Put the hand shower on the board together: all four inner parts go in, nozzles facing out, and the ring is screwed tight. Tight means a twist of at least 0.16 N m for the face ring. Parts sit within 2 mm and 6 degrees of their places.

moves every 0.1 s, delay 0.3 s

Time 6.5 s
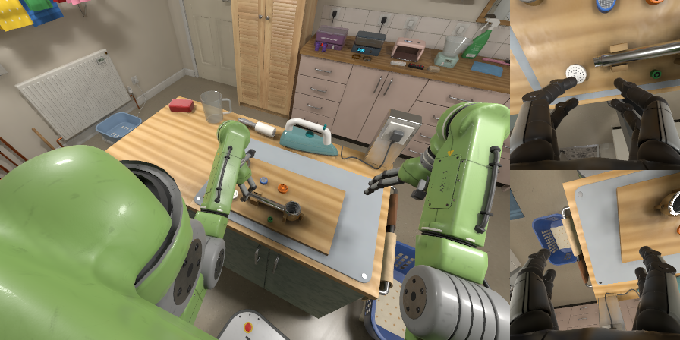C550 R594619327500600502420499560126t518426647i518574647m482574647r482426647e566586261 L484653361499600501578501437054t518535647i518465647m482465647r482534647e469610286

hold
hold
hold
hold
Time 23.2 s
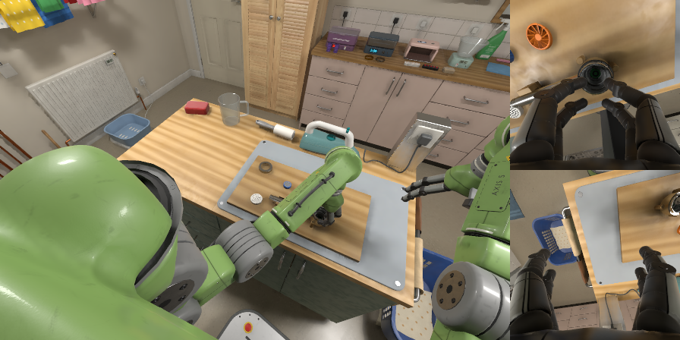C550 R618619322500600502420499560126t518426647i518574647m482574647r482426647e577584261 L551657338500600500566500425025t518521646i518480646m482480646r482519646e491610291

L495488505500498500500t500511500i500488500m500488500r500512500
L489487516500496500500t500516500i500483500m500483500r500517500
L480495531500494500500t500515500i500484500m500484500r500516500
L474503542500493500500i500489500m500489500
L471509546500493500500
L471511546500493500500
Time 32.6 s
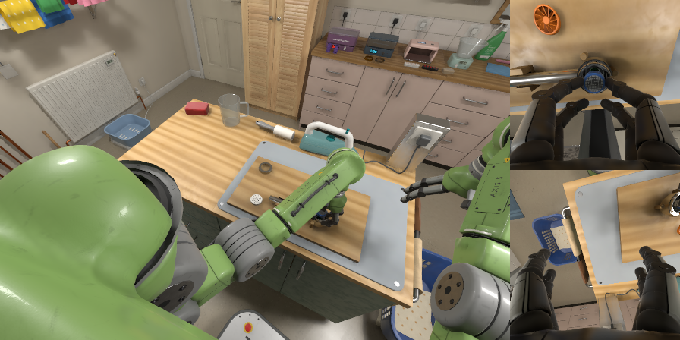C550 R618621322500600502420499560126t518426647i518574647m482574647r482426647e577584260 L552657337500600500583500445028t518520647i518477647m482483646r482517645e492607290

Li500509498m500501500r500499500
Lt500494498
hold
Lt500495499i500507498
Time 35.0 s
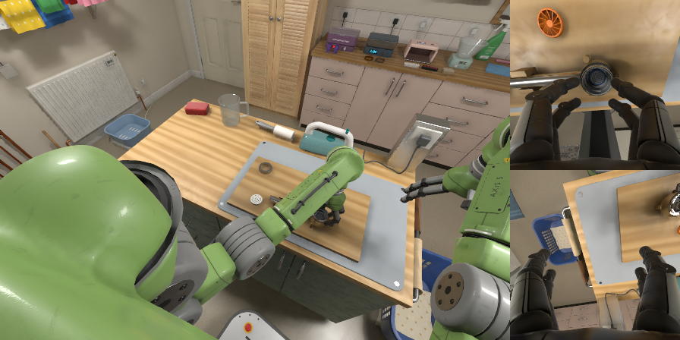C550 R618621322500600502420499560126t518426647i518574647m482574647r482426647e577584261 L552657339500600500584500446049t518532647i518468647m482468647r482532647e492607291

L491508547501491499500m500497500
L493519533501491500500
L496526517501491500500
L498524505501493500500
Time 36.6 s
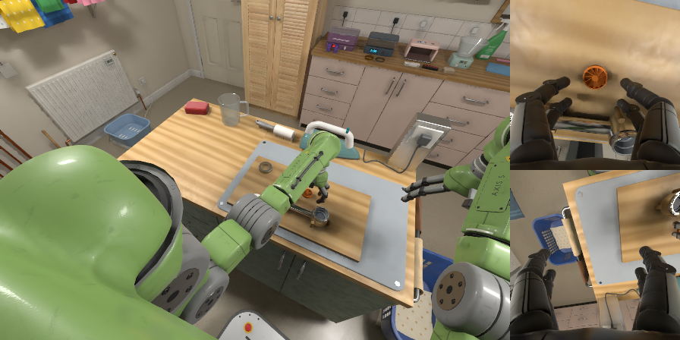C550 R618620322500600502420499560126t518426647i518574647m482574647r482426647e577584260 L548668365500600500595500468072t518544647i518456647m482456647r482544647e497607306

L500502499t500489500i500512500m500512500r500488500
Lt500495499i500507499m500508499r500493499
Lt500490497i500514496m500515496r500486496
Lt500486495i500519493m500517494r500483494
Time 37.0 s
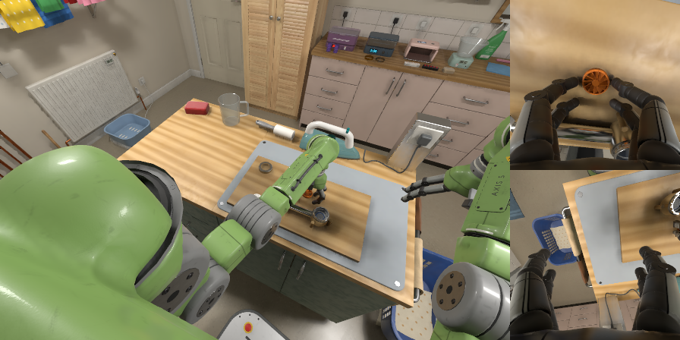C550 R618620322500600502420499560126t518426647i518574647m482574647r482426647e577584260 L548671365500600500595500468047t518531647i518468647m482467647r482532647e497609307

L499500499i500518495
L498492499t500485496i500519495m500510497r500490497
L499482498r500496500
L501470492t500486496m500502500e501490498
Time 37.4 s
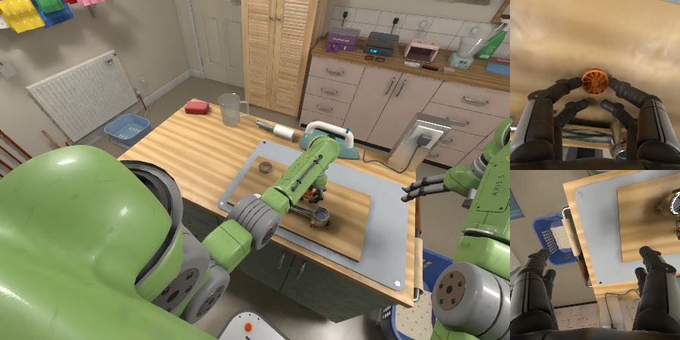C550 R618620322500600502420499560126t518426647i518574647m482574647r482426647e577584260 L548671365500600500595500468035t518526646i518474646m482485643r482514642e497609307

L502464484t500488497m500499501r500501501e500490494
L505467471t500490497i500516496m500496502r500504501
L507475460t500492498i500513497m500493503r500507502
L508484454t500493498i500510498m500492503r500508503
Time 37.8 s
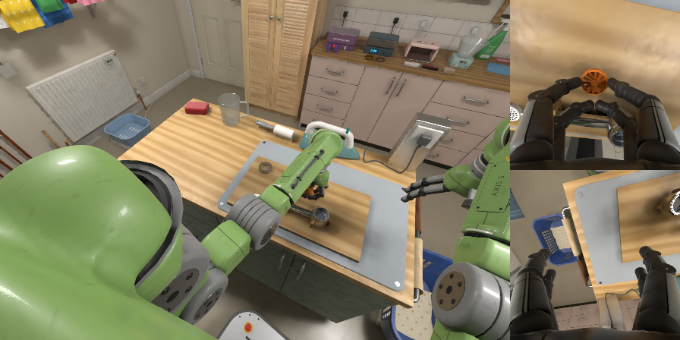C550 R618620322500600501420499560126t518426647i518574647m482574647r482426647e577584260 L548663363500600500595500468035t518524646i518473646m482492641r482508642e496607305

L508490454t500494498i500509498m500493502r500507502
L507499460i500510498m500497501r500504501
L505505469t500491498i500513497m500501500r500499500
L503508482t500488497i500518495m500507498r500493498
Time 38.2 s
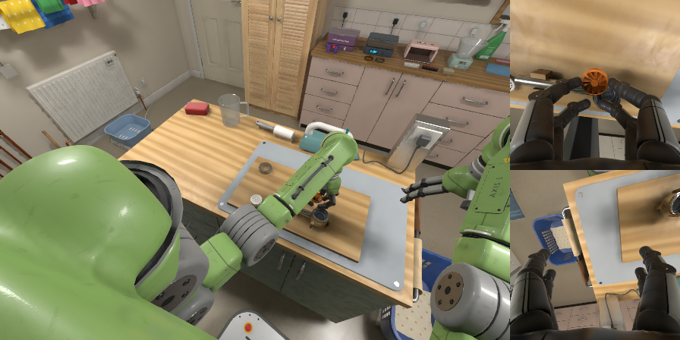C550 R618621322500600501420499560126t518426647i518574647m482574647r482426647e577585260 L551654347500600501595500468036t518525647i518473647m482485644r482515644e494605297

L501509492t500486496i500520494m500509497r500491497
L500507497t500485496i500521494m500508497r500492497
Lt500488496i500517495m500502499r500498499
Lt500490498i500514497m500496502r500504502
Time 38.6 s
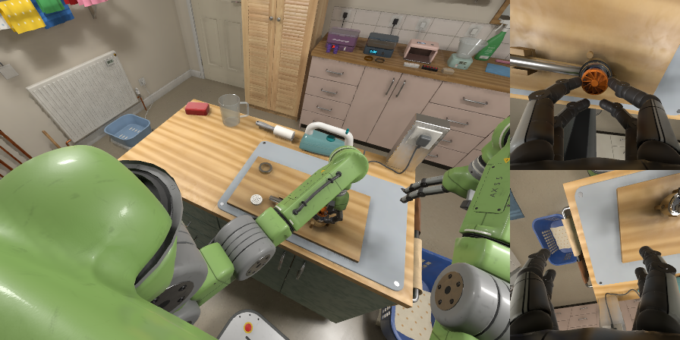C550 R618621322500600502420499560126t518426647i518574647m482574647r482426647e577585261 L553656337500600501595500468035t518525647i518474647m482486644r482513643e492604291

Lt500493498i500511497m500492503r500508503
Lt500494499i500509498m500491503r500509503
Lt500495499i500508498m500493502r500507502
Li500507499m500494502r500505502
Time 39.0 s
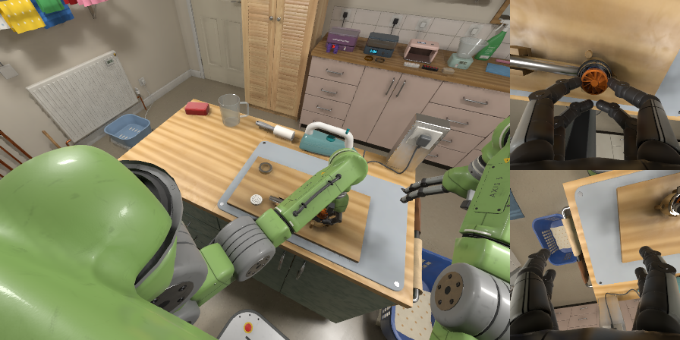C550 R618621322500600502420499560126t518426647i518574647m482574647r482426647e577585260 L554657336500600500595500468036t518525647i518473647m482489643r482511643e492605290

Lm500497501r500503501
Lt500493498i500509498m500500499r500499500
Lm500502499r500499499
hold
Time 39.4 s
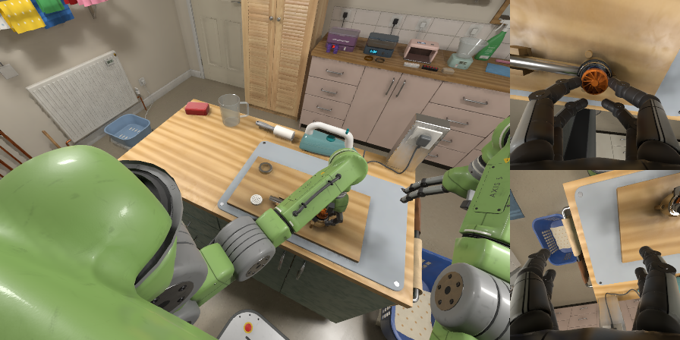C550 R618621322500600502420499560126t518426647i518574647m482574647r482426647e577585260 L554657336500600500595500468036t518526647i518473647m482481645r482519645e492605290

Li500510497r500498499
Lt500495499i500509498m500501500
Lt500498499i500503499r500499500
Lt500501500i500499500m500499500r500501500
Lt500501500i500498500m500497500r500503501
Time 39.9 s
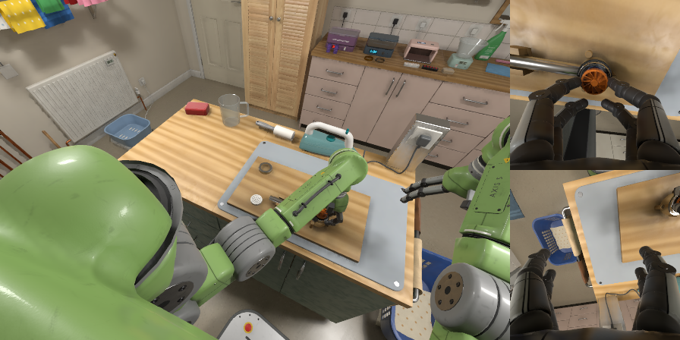C550 R618621322500600502420499560126t518426647i518574647m482574647r482426647e577585260 L554657336500600500595500468036t518525647i518473647m482482645r482518645e492605290

Lt500502500i500498500m500496500r500504501
Lt500502500i500497500m500496500r500504500
Lt500505500i500495500m500492501r500508501
Lt500505500m500490501r500510501
Li500498499m500491501r500509501
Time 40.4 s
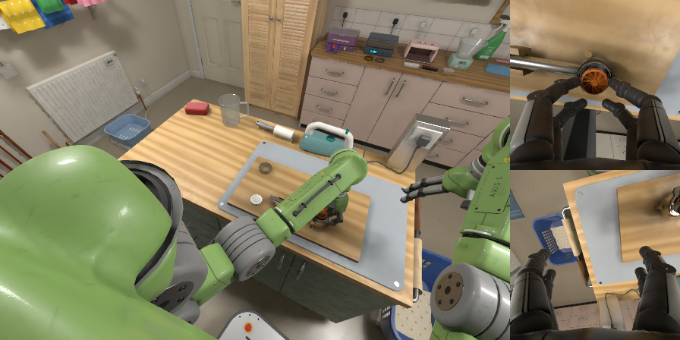C550 R618621322500600502420499560126t518426647i518574647m482574647r482426647e577585260 L554657336500600500595500468041t518527647i518471647m482480645r482520645e492605290

Lm500494501r500506501
Li500501500
Lr500502500
hold
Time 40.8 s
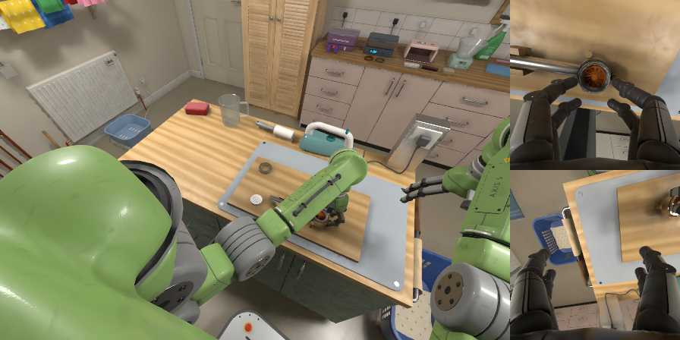C550 R618621322500600502420499560126t518426647i518574647m482574647r482426647e577585260 L554657336500600500595500468050t518532647i518467647m482470646r482529646e492605290

Lm500499500r500501500
hold
L498499500t500502499i500498500m500497500r500503500
L493496502500502500500t500508499i500492500m500492500r500508500
L485492505500504500500t500513500i500487500m500487500r500513500
L473494510500507499500t500513500i500486500m500487500r500514500e487504499
L461499515500509500500
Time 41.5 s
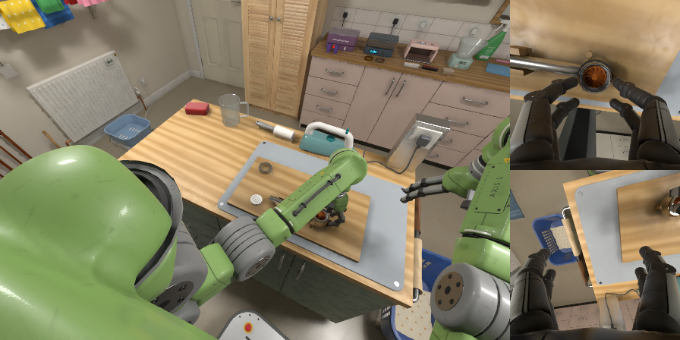C550 R618621322500600502420499560126t518426647i518574647m482574647r482426647e577585260 L553657336500600500595500468050t518533647i518467647m482467646r482532647e492605290

L454503518500510500500m500495500r500505500
L452503520500510500500
L451504520500510501500
L452504519500510501500
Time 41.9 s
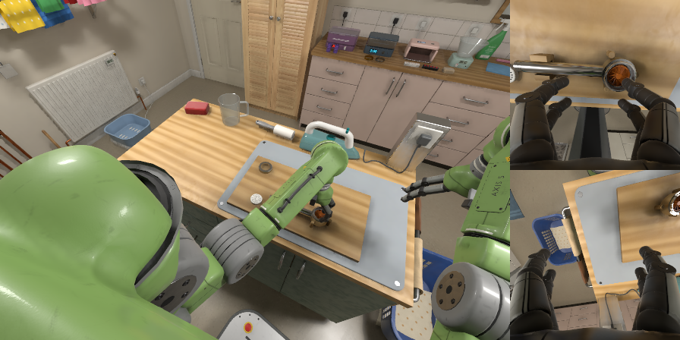C550 R618620322500600502420499560126t518426647i518574647m482574647r482426647e577584261 L543655341501600500591500459077t518547647i518454647m482454647r482546647e486606289

L452505519500510501500
L452505519500510501500
L453506519501511501500
L455508518501511501500
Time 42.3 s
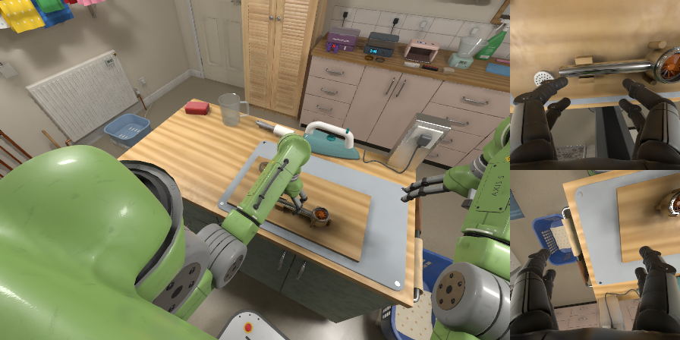C550 R618620322500600502420499560126t518426647i518574647m482574647r482426647e577584260 L521657350501600500583499444080t518548646i518452647m482452647r482548647e478608288

L464513514500510501500
L475516509500509501500
L487516504501508501500
L496512501501505500500
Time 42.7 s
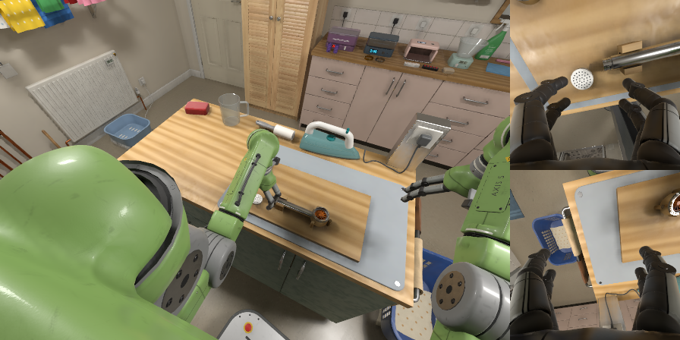C550 R618620322500600502420499560126t518426647i518574647m482574647r482426647e577584261 L501660358501600500573499432080t518548646i518452647m482452647r482548647e473611288

L500506500501503500500
L500502499
hold
hold
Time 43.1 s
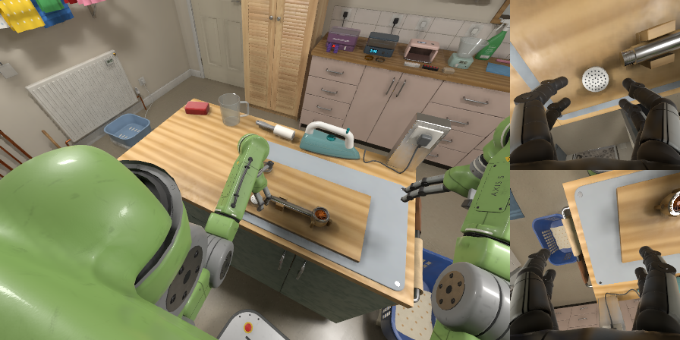C550 R618620322500600502420499560126t518426647i518574647m482574647r482426647e577584260 L497666360500600499566499425080t518548646i518452647m482452647r482548647e471615288

hold
L498505498t500494500i500505500m500506500r500495500
L497510497t500488500i500511500m500511500r500489500
L497511497t500488500i500512500m500512500r500488500
L498508498t500489500i500512500m500512500r500488500
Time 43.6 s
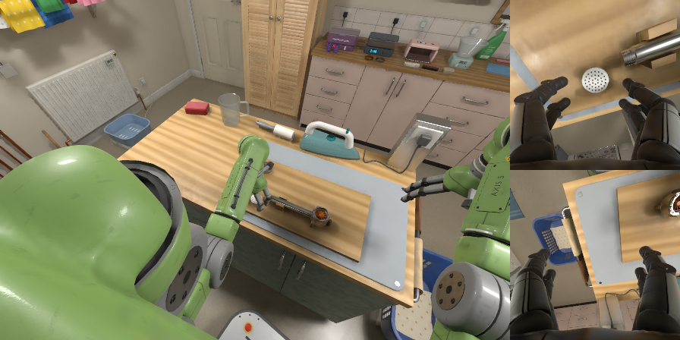C550 R618620322500600502420499560126t518426647i518574647m482574647r482426647e577584261 L497667360500600500566500425080t518548646i518452647m482452647r482548647e471616288

L499505498t500489500i500512500m500512500r500488500
L499502498t500493500i500508500m500508500r500492500
L500502498t500496499i500507499m500506499r500493499
Lt500492498i500514497m500513497r500486497
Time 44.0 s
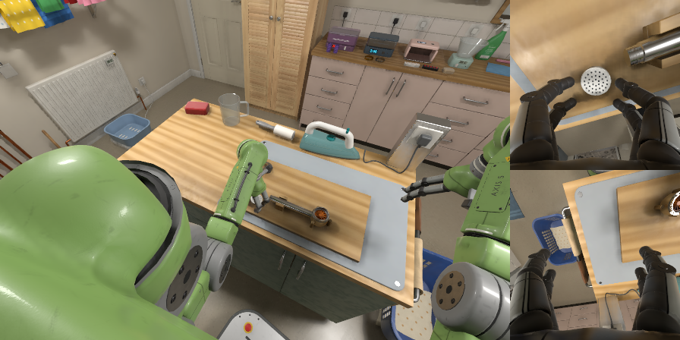C550 R618620322500600502420499560126t518426647i518574647m482574647r482426647e577584260 L496671360500600500566500425056t518535647i518463647m482464647r482537647e471617287

Lt500487496i500520494m500518494r500480494
L499500499i500519495
L500492499t500486497i500520495m500511497r500489497
L502481498
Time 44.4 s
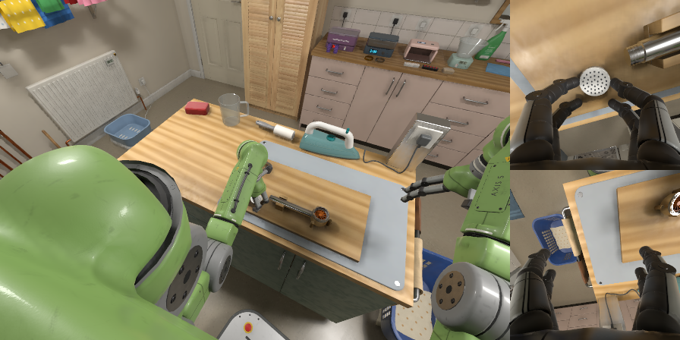C550 R618620322500600502420499560126t518426647i518574647m482574647r482426647e577584261 L496671360500600500566500425042t518528646i518470646m482474646r482527646e471618287

L510469495m500502500
L519463490i500519495m500499501r500500501e506487504
L532471485t500490497i500515496m500495502r500505502e510495505
L544483482t500493498i500512498m500492503r500508503e513497505
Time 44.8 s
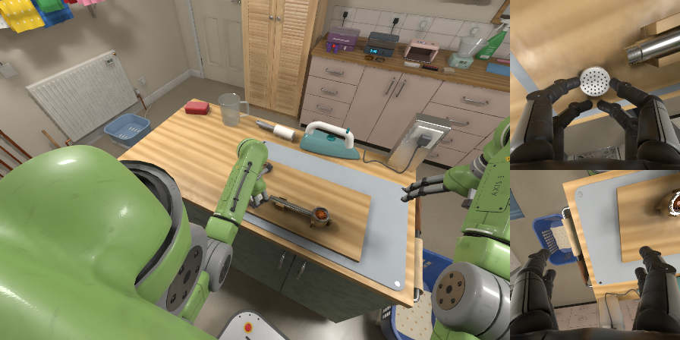C550 R618620322500600501420499560126t518426647i518574647m482574647r482426647e577584260 L496668359500600500566500425040t518527646i518471646m482490641r482510641e471616287

L550493480t500494499i500509499m500491503r500510503e515495504
L551496479t500495499i500507499m500492503e516494504
L550498479t500493499i500511498m500497501r500503501e517496504
L550498479t500491498i500513497m500502499r500498499
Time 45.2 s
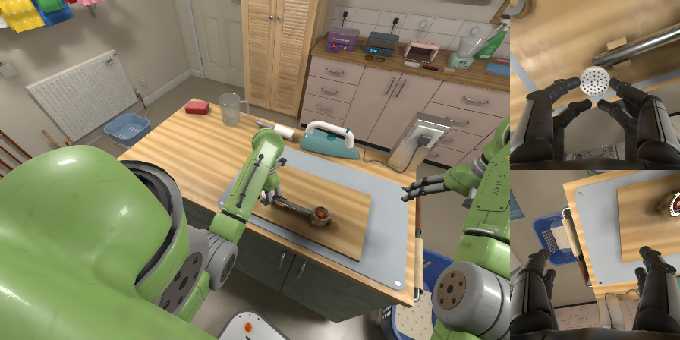C550 R618619322500600502420499560126t518426647i518574647m482574647r482426647e578583261 L506656355500600501566501425040t518527647i518471646m482488642r482512642e474612288

L549498479t500490497i500515496m500506498r500495498
L547497480m500505498
L542498482i500514497m500502500r500498500
L534500485t500492498i500513497m500499501r500501501
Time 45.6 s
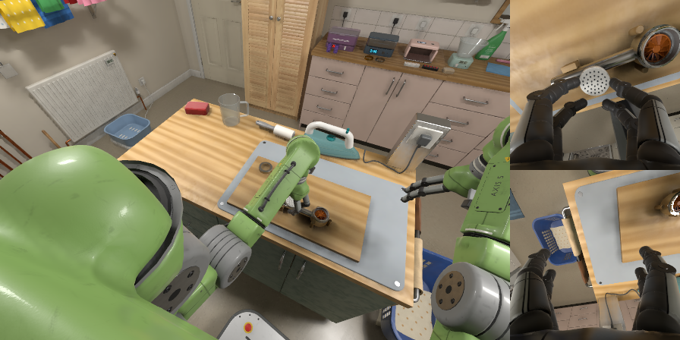C550 R618620322500600501420499560126t518426647i518574647m482574647r482426647e577584260 L530656346499600500566501425041t518527647i518471647m482481645r482519645e481611289

L522503490i500512497m500497501r500502501
L512504494t500493498i500511497
L504503497i500510498m500497501r500503501
L501501499t500494499
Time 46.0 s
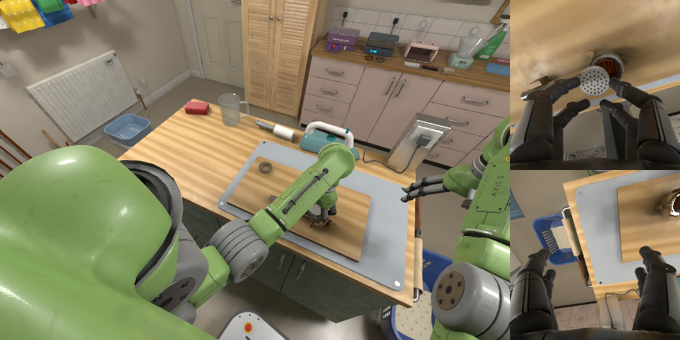C550 R618620322500600502420499560126t518426647i518574647m482574647r482426647e577584260 L548655339499600500566501425040t518527647i518471647m482485644r482516644e489608290

Lt500492498i500512497m500501500r500500499
Lt500491498i500513497m500503499r500498499
L499499499
Li500513497r500498500
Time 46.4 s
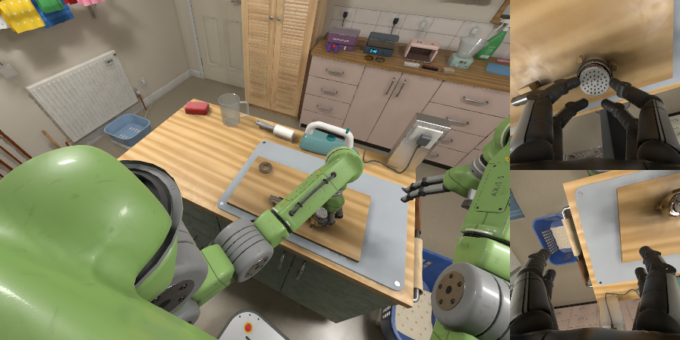C550 R618620322500600502420499560126t518426647i518574647m482574647r482426647e577584260 L551657337500600500566500425041t518527647i518471647m482482645r482518645e491608290

Lr500499500
Lt500492498i500512497m500499500r500501500
Lt500493498i500511498m500498501r500502501
Li500510498m500497501r500503501
hold
L500502499
L500504499t500492498i500512497m500500499r500499500
Lt500491498i500513497m500502499r500497499
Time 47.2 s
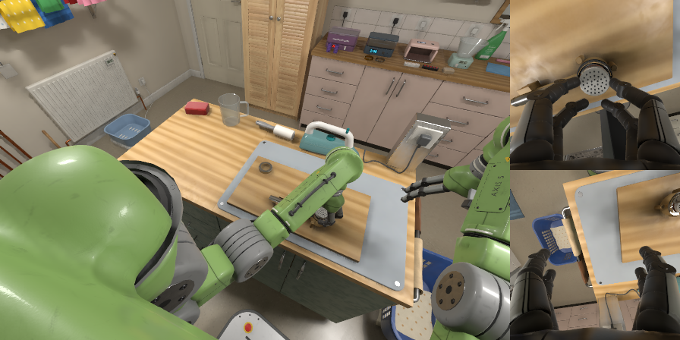C550 R618620322500600502420499560126t518426647i518574647m482574647r482426647e577584260 L551657337500600500566500425041t518527647i518471647m482482645r482518645e491608290

Li500514497m500503499
Lt500490497r500497499
Lt500491498r500499500
L499500500i500513497m500499500
Lt500492498i500512497r500502500
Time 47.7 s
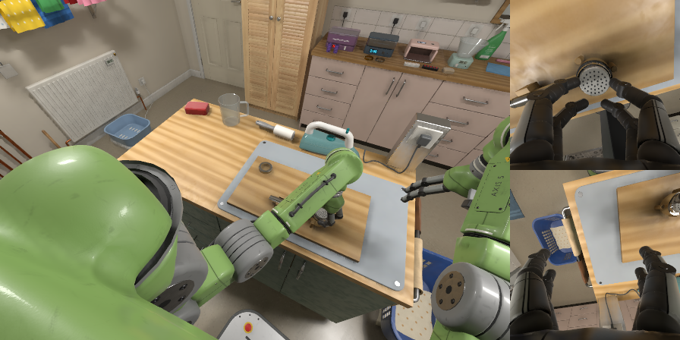C550 R618620322500600502420499560126t518426647i518574647m482574647r482426647e577584260 L552658337500600500566500425040t518527647i518471647m482484644r482517644e491609290

Lt500493498i500511498m500498501r500502501
L499500499i500510498m500498501r500503501
hold
Lt500492498i500511498m500500499r500500499
Lt500491498i500512497m500501499r500499499
Li500513497m500502499r500497499
Lt500493498i500510498r500498500
Lt500498499i500504499m500500501r500500501
Lt500501500i500499500m500498500r500502500
Lt500501500i500498500m500497500r500503500
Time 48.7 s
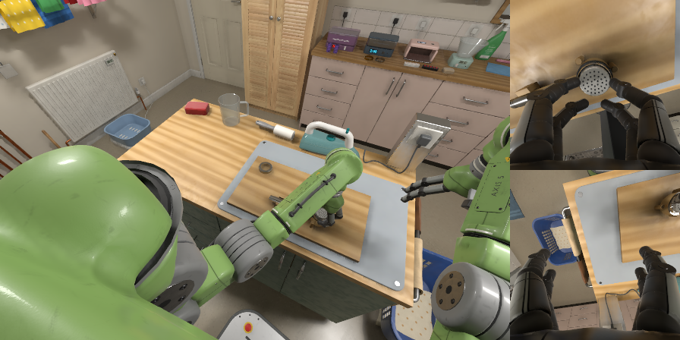C550 R618620322500600502420499560126t518426647i518574647m482574647r482426647e577584261 L552658337500600500566500425040t518527647i518471647m482483644r482516644e491609290

Lt500502500i500498500m500497500r500504500
Lt500502500i500498500m500496500r500504500
Lt500505500i500494500m500492501r500509501
Lt500505500i500493500m500487502r500512502
Li500496500m500488502r500512502
Li500499500m500491501
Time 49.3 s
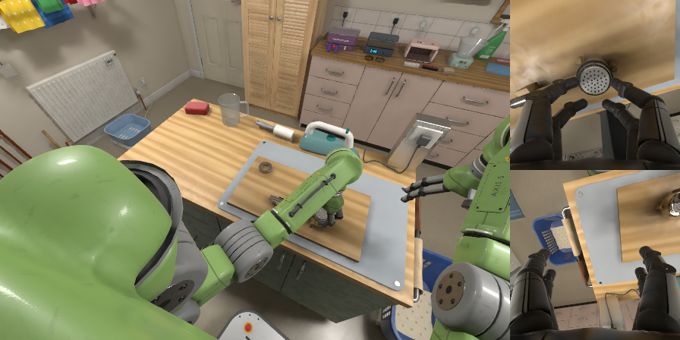C550 R618620322500600502420499560126t518426647i518574647m482574647r482426647e577584260 L552658337500600500566500425046t518530647i518469647m482480644r482520644e491609290

Li500502500m500495501r500505501
hold
hold
L497491502t500505500i500495500m500494500r500506500
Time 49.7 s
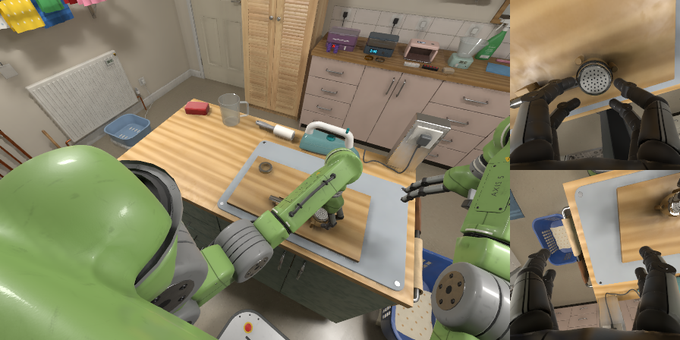C550 R618620322500600502420499560126t518426647i518574647m482574647r482426647e577584260 L552658337500600500566500425056t518535647i518463647m482468646r482532646e491609290

L493485508t500511500i500489500m500489500r500511500
L485487521500499500500t500514500i500486500m500486500r500514500
L477494534t500510500
L472500543499499500500
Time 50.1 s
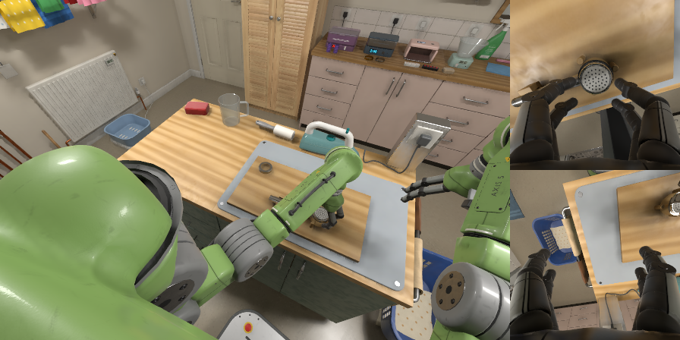C550 R618620322500600502420499560126t518426647i518574647m482574647r482426647e577584260 L551656338500600500566500425059t518538647i518463647m482463647r482537647e491608291

L470504546500499500500
L469505545
L469506544501499500500
L470506545
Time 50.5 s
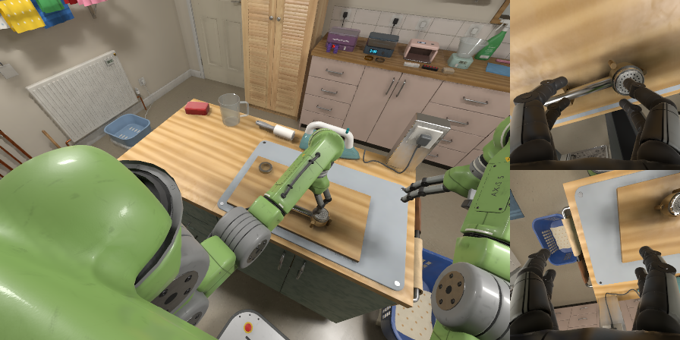C550 R618620322500600502420499560126t518426647i518574647m482574647r482426647e577584261 L542654353500600499567499426082t518549647i518451647m482451647r482549647e490606296

L470506545501499500500
L470506545
L470506545
L471506544502499500500
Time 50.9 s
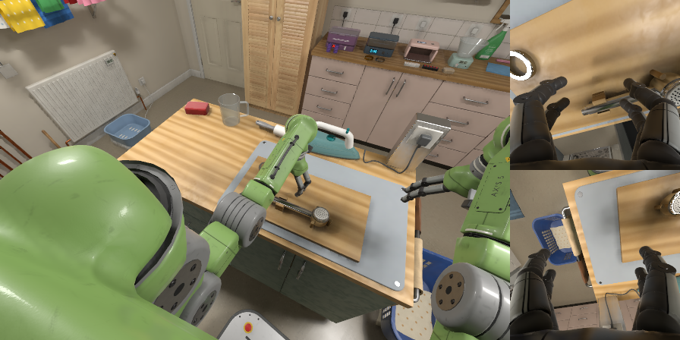C550 R618620322500600502420499560126t518426647i518574647m482574647r482426647e577584260 L529657373500600499568499426083t518550647i518451647m482451647r482549647e489606307

L472506542
L476508536501499500500
L481511527
L489512515502499501500
